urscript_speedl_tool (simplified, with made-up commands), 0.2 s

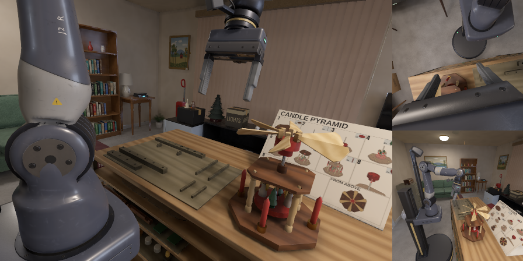R 61 39 410, -18 95 -26, -84 -1 55, 90. Base. Camera 1287, 2 30 95, 100 -7 0

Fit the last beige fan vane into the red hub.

halt
